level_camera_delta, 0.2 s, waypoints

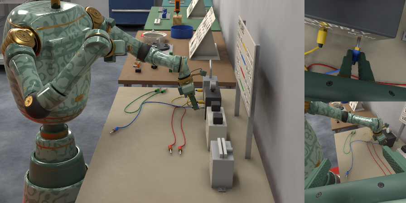R -121 461 1619, 27 40 88, 96 -13 -23, 110. L 194 799 1932, 36 93 -2, -6 0 -100, 14. Base. Camera 851, 0 37 93, 100 0 0

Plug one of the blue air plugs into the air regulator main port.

R500500500 L515500499500500500487 B500500500
